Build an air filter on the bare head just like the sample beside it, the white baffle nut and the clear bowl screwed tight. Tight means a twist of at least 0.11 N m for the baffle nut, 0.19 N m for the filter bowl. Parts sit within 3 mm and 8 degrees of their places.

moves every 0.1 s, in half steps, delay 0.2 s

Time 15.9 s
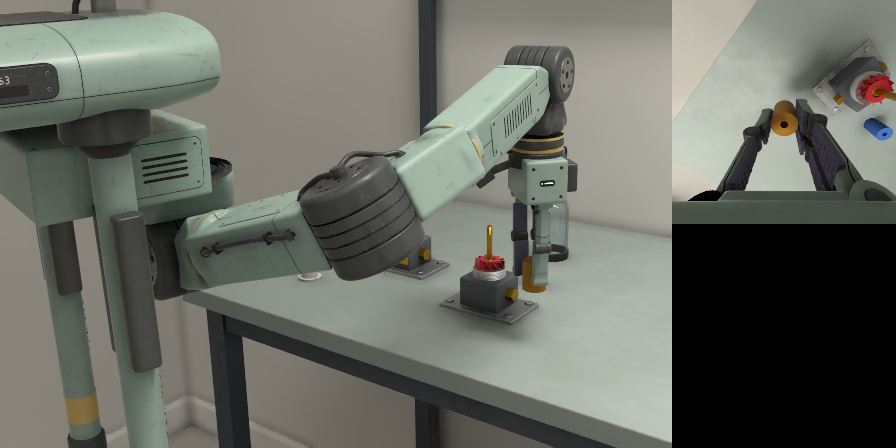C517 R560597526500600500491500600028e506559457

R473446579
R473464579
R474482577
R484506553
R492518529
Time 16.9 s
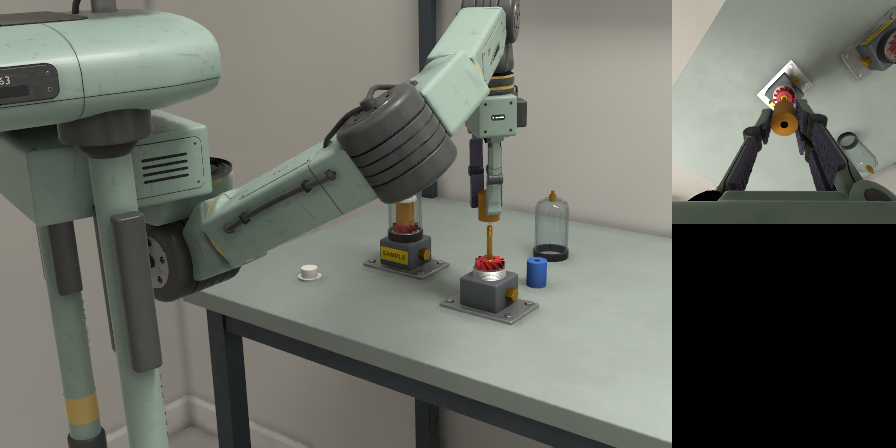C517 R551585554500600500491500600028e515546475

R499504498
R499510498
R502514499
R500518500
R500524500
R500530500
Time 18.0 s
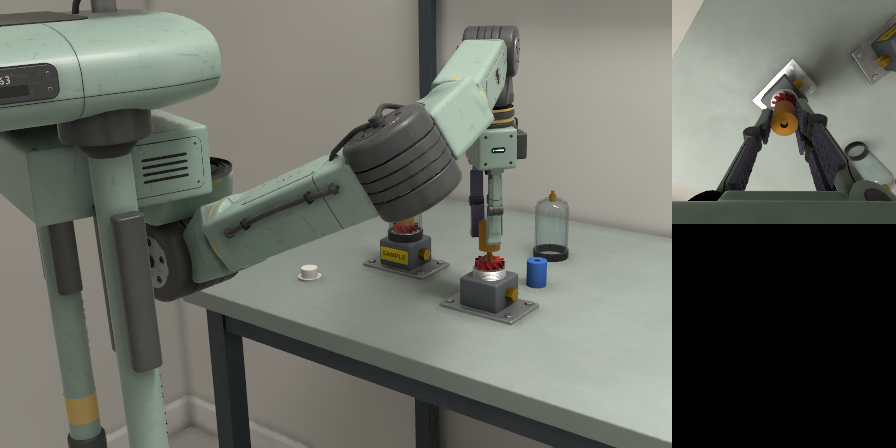C517 R551597554500600500491500600028e516551473

hold
hold
R500500500500500500517
hold
hold
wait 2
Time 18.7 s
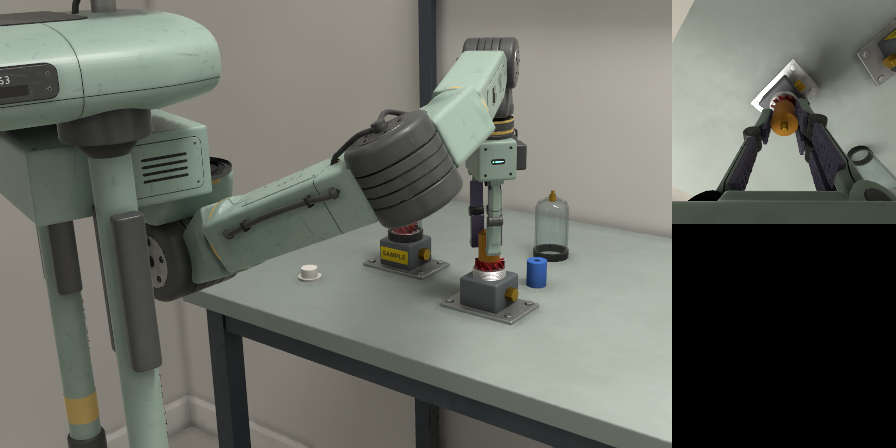C517 R551599554500600500491500600028e516552472

hold
hold
hold
R500490500
R500468500
R492448501500498500500
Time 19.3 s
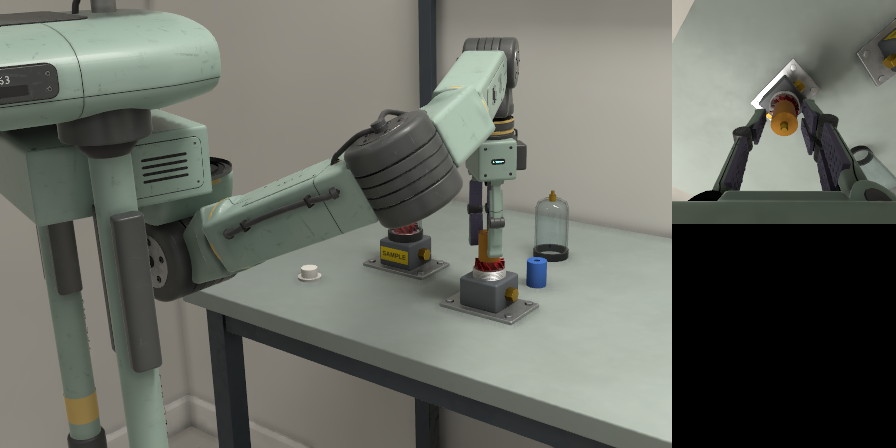C517 R551599554500600500491500600046e516552472

R477438502500496500500
R455444505500492500500
R426464510500488500500
R406488518500486500500e502510495
R401506526500486500500e513520501
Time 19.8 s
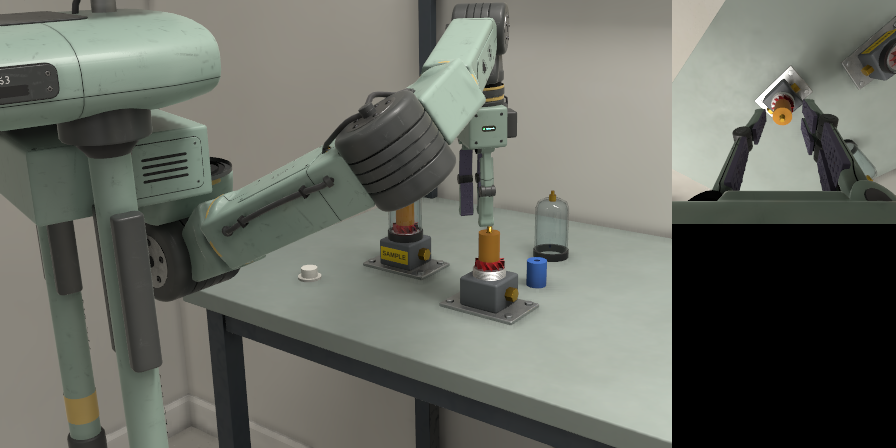C517 R544586555500600500486500599046e513547472

R403518532501484502500e513510510
R403526538499482503500e511496517
R405530544499482503500e517492528
R413534547501482502500e524496540
R415538553501482502500e546516557
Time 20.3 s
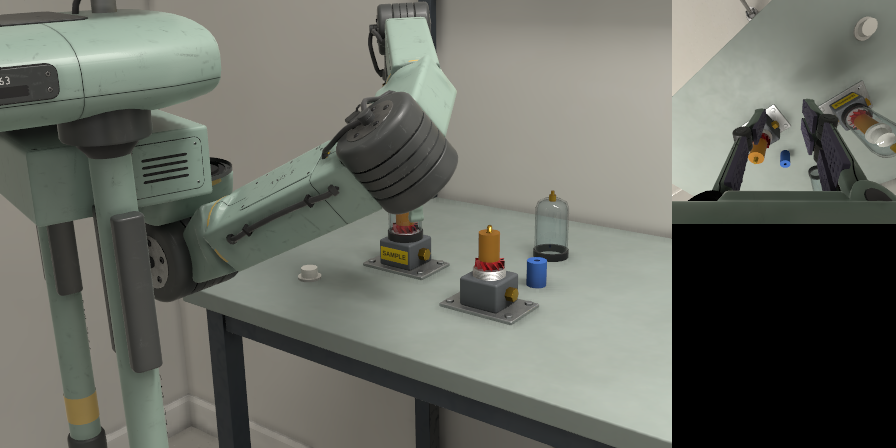C517 R521588561501600500473500596046e515548474

R419540556501482502500e549516569
R423544560501482502500e553520585
R427546565501484502500e551520596
R433548565501486502500e551532602
R443550563503488501500e540536602
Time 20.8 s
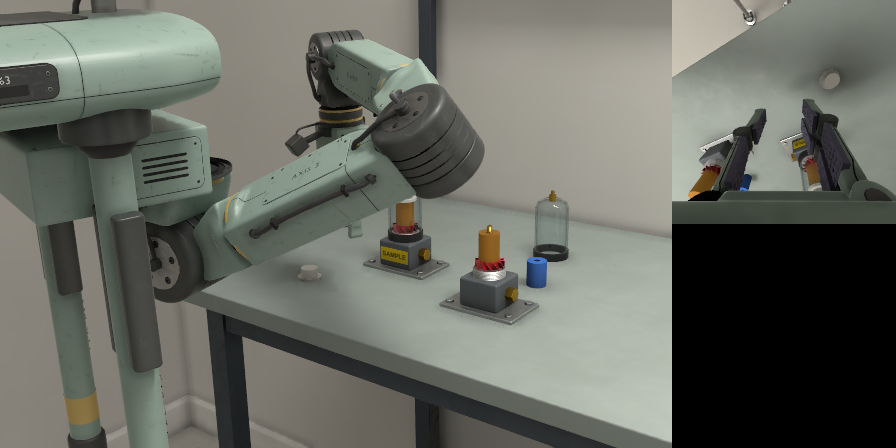C517 R499598575501600499458501591046e525550490

R458548551503492501500e525526580
R475540534501494502500
R488528518
hold
hold
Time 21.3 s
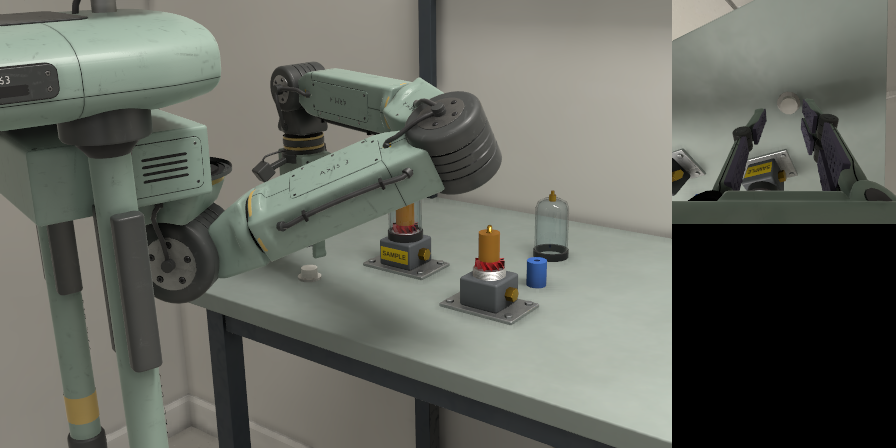C517 R486611589500600499450501586046e534556514

R500500500502500499500
hold
hold
R500516500
R499530498
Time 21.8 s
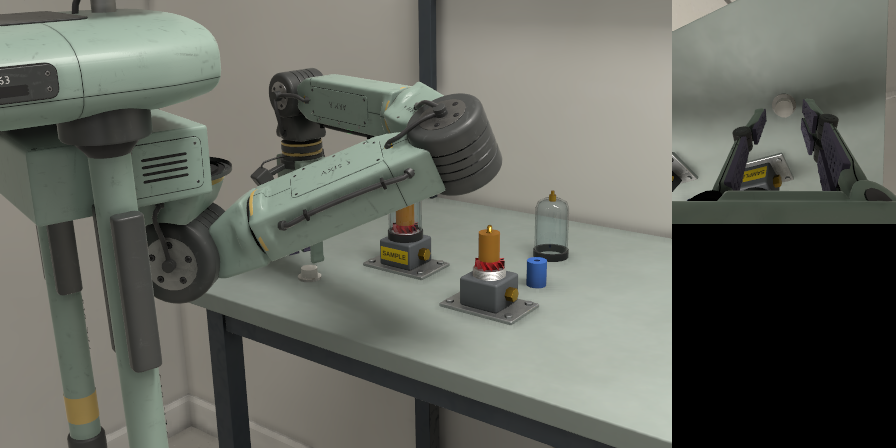C517 R485612590500600500449500586046e534556514

R499536498
R500528500
R500516500
hold
hold
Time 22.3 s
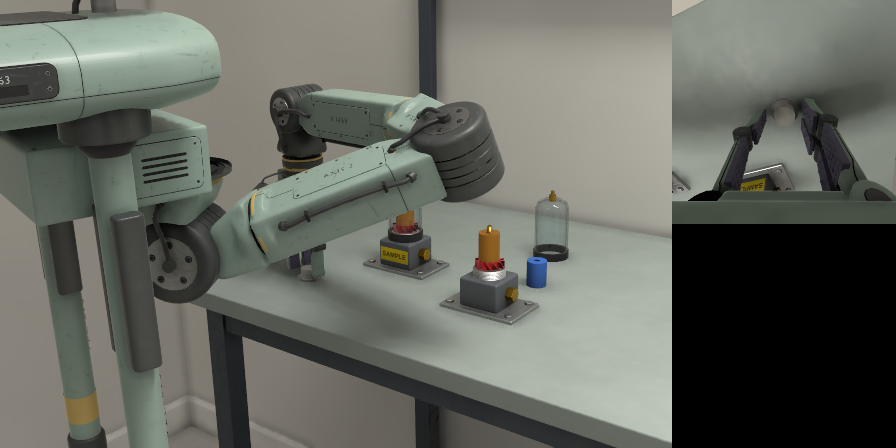C517 R485619590500600500449500586046e535559515

R500500500500500500473
hold
hold
hold
hold
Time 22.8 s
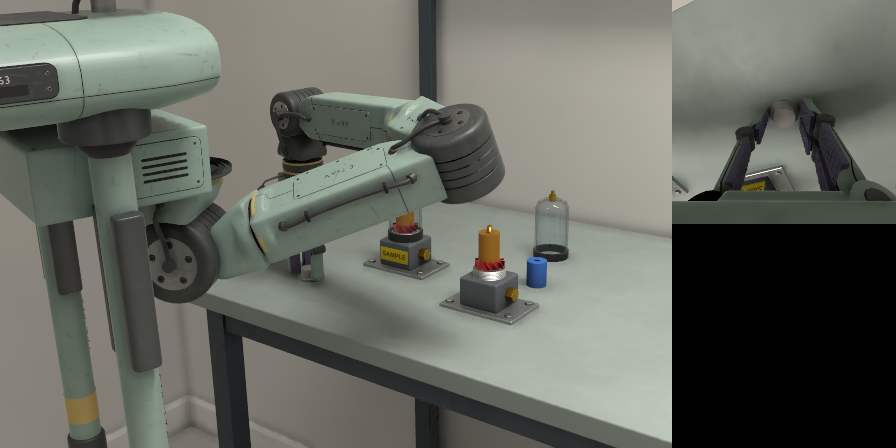C517 R485619590500600500449500586034e535559515

hold
hold
hold
R506480498500498500504
R516460492
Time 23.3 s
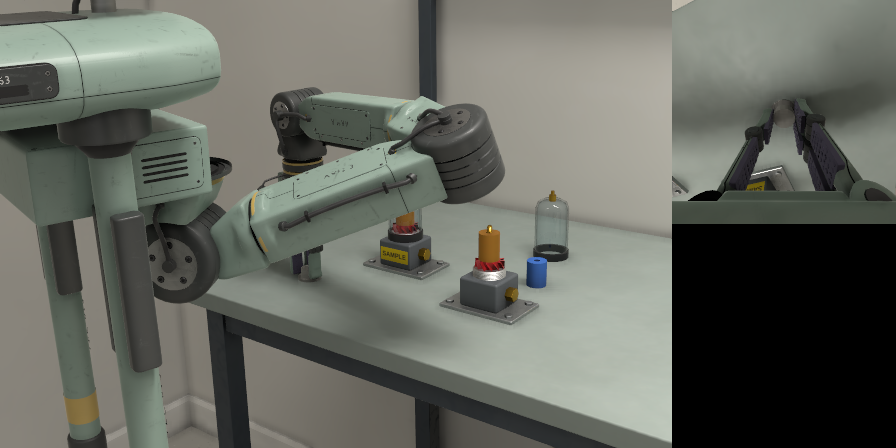C517 R485619590500600500449500586025e535559515

R539446478500494500500
R560442466500492500500
R575444460498490501500
R580450458497488499500
R583452455497486499500e479498431
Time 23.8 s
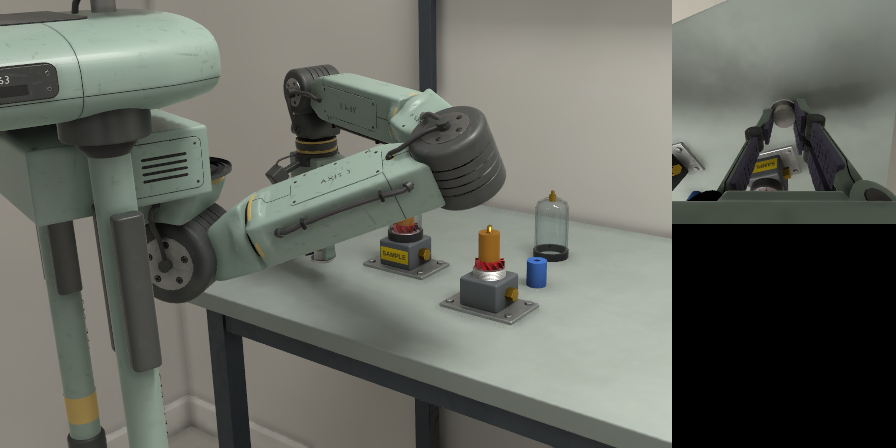C517 R495607585500600501445499584025e534560502

R584454452497484499500e470482430
R587456453499484498500e471488438
R587458453499484498500e467480444
R587460453497484499500e469478454
R585462454497484499500e467472459
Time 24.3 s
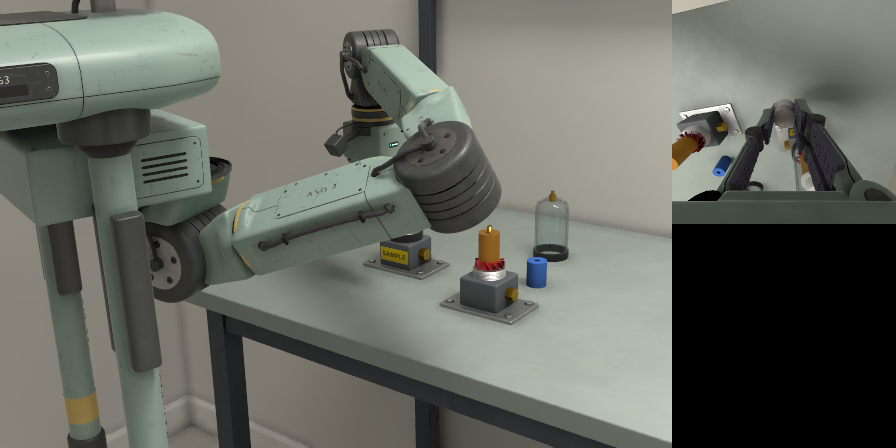C517 R517595573500600501434499575025e527558485

R589464452499486498500e473484465
R587468453499488498500e487500477
R585476454499488498500e496512484
R580486458499490498500e498510490
R560502468499494498500e499510492
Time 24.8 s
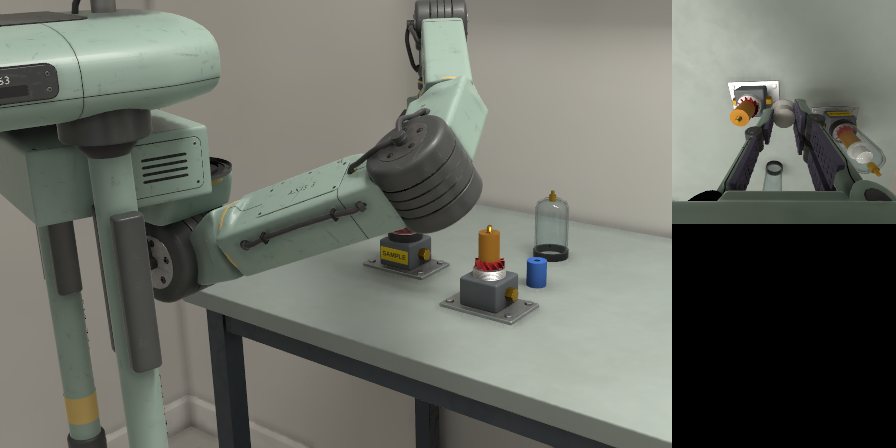C517 R540585560500600500425499566025e522557477

R536514482e494500491
R517514493e493494494
R506504498
hold
R500500500
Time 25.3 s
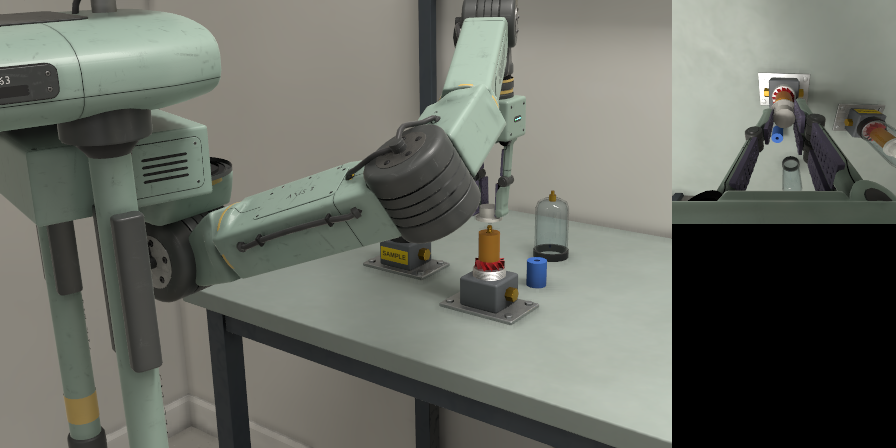C517 R551586554500600500422500563025e521557475

hold
R498506501
R498510501
R500512500
R500510500
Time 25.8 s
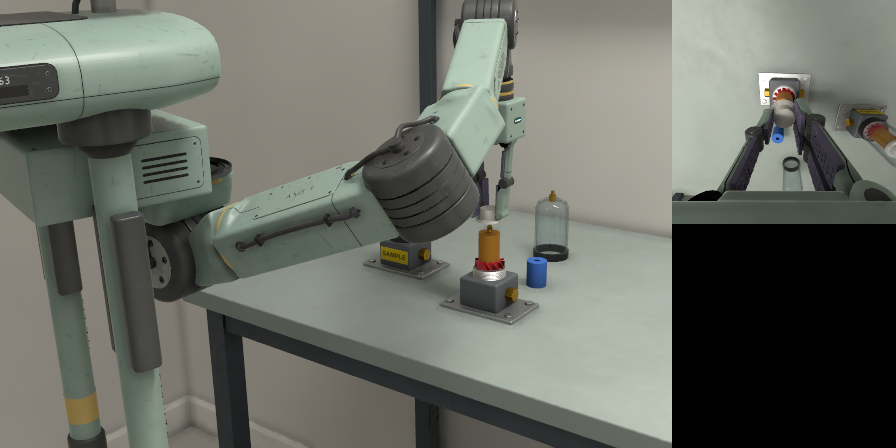C517 R551587554500600500422500563025e521558475

R500510500
R500510500
R500510500
R500508500
R498504501501498502500
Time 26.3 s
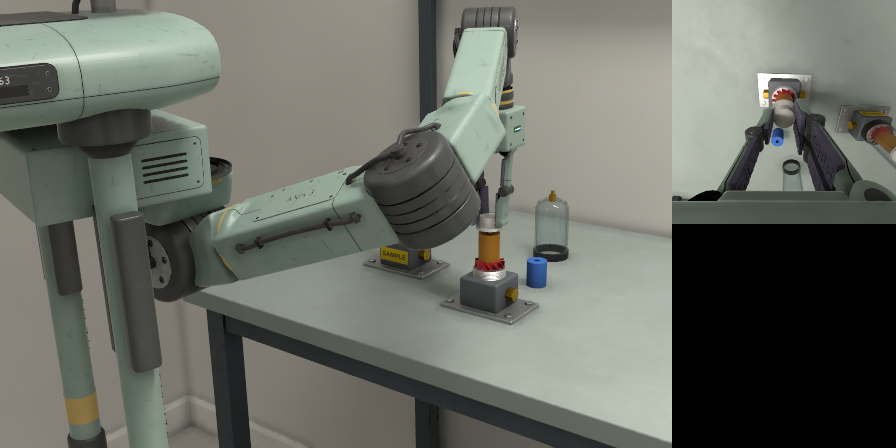C517 R551590554501600500422500563025e521559474

hold
hold
R498504501501546502500
R500504500501592502500
R498504501500612500500e474454495
R498504501500616500500
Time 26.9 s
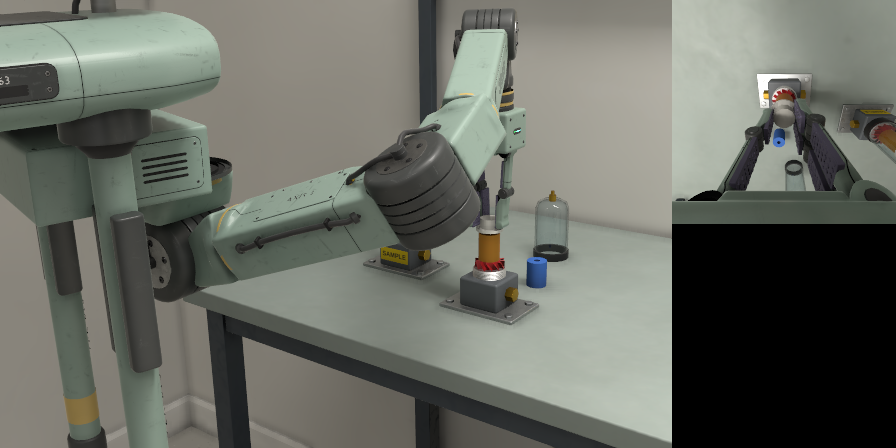C517 R551590554500600500437500578025e519556474

R498504501502614499500
R498504501502616499500e487478499
R498504501500614500500e497498499
R498504501501614502500e502506499
R498504501503616501500e504508499
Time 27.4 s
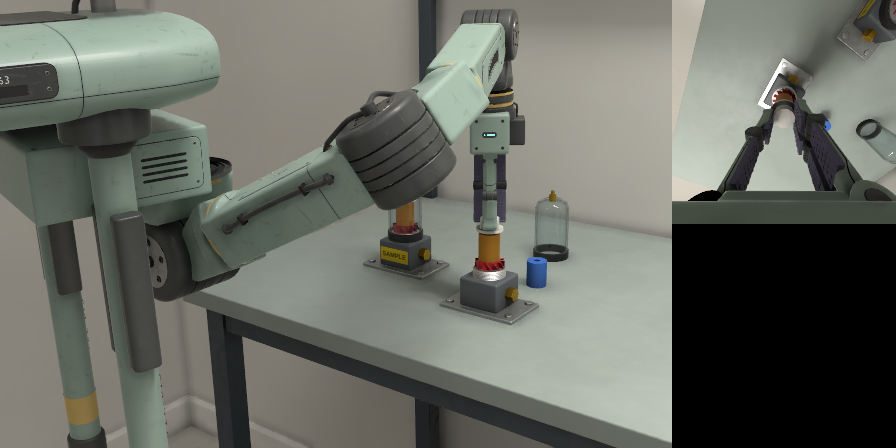C517 R551590554501600500526500596025e514548473

R498504501502614499500e504508499
R498504501502614499500e499500498
R498504501502616499500e499502496
R498504501500614500500e499500498
R498504501500616500500e500502500
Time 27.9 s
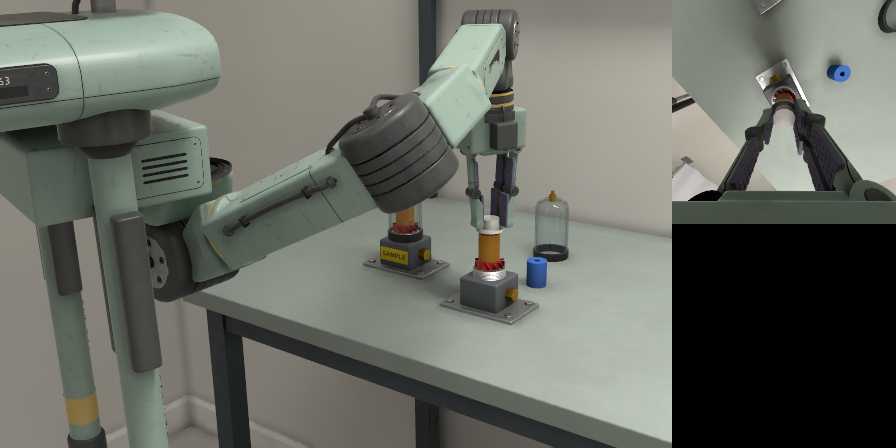C517 R551590554500600500597500526025e515548473

R498504501502616499500e502504499
R498504501502614499500e497498499
R498504501500616500500e503502501
R498504501500614500500e500498500
R498504501500616500500e500500500
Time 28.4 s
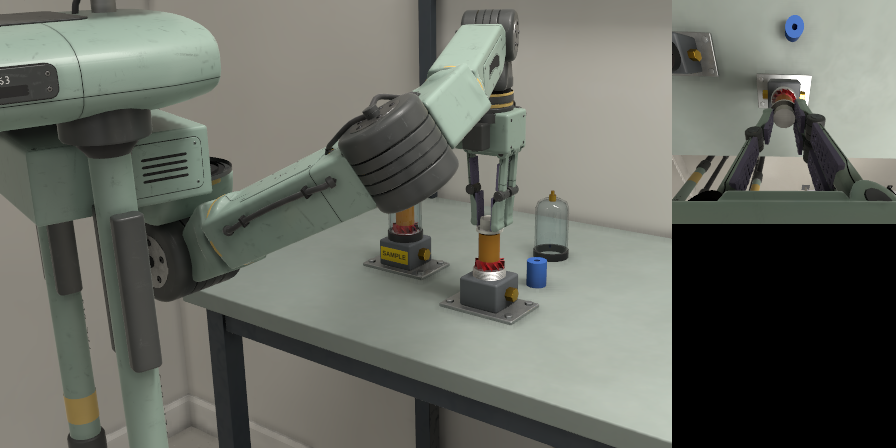C517 R551590554500600500563500423025e515548474

R498504501500614500500e500502500
R498504501502616499500e497498499
R498504501502614499500e501502497
R498504501503614501500e499500498
R498504501503614501500e500502500
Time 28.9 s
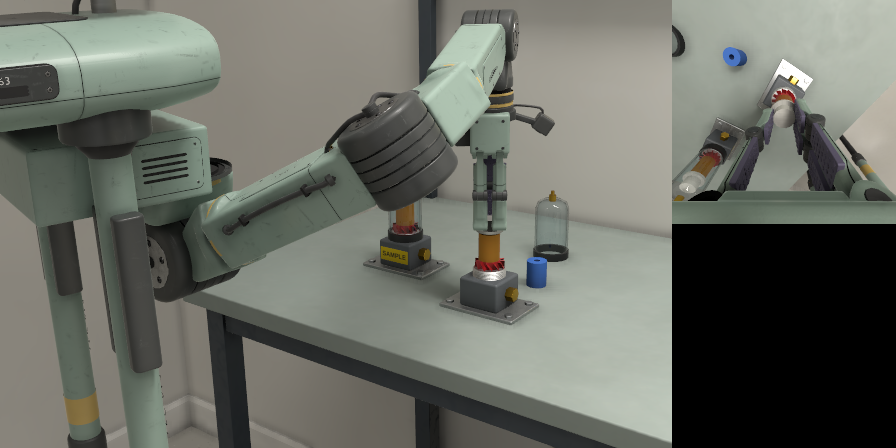C517 R551590554500600500474500403025e515548474

R498504501502616499500e502504499
R498504501502606499512e500502500
R498504501502568499500
R498502501
R500496500500496500500
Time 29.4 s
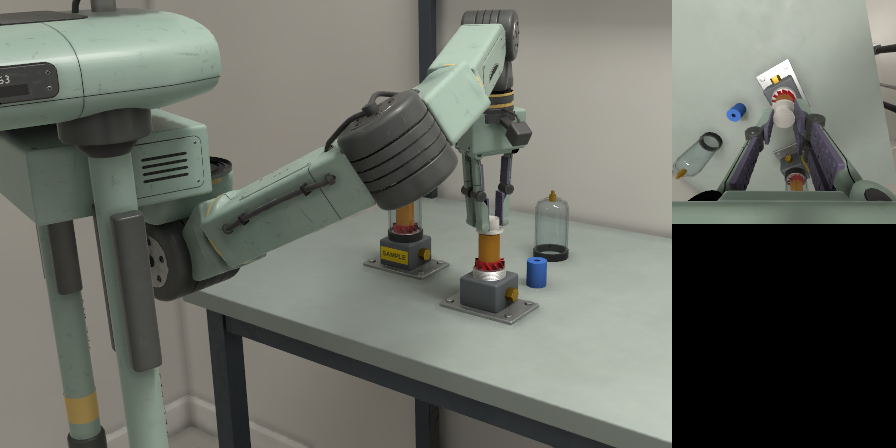C517 R551591554500600500403500478028e514548473

R502494499500480500500
R502496499500444500500
R500500500500410500500
R500500500498390501500e532552505
R501500502498388501500e521532505
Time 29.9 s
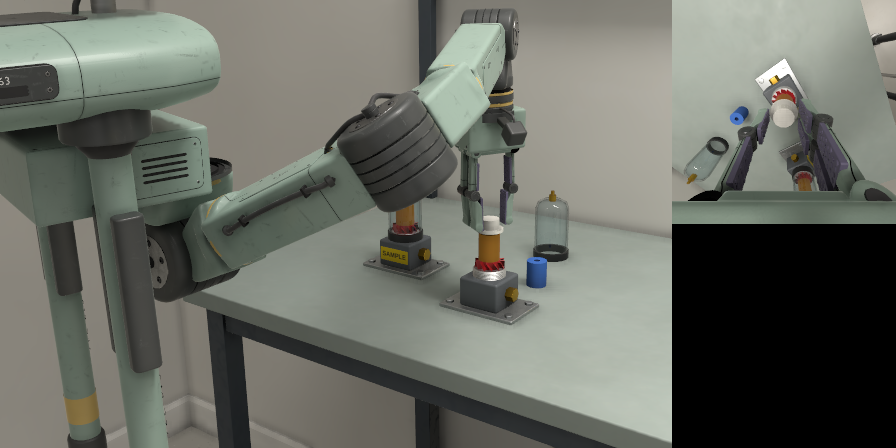C517 R551590554500600500407500463037e515549473

R501502502498384501500e510516505
R498500501498386501500e500502500
R498500501500386500500e502504499
R500500500500388500500e497496499
R499500498498386501500e502506499
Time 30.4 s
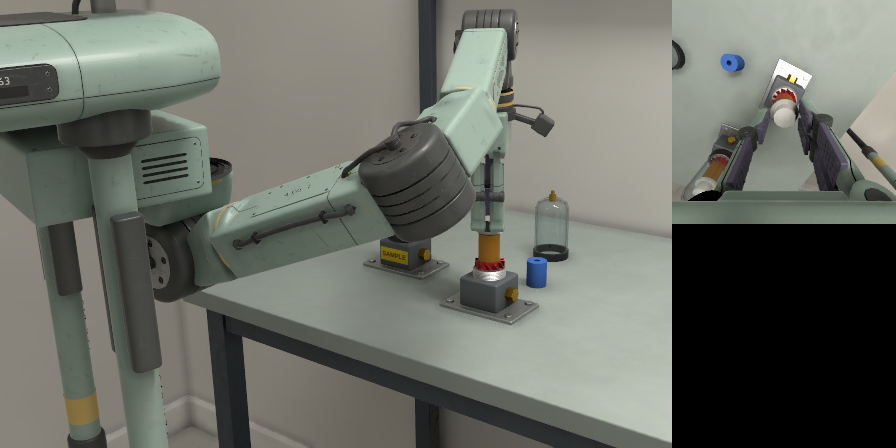C517 R551590554500600500484500401037e520556474

R499500498498386501500e500500500
R500500500500388500500e500500500
R500500500500386500500e497496499
R500500500500388500500e497496499
R500500500498386501500e500500500
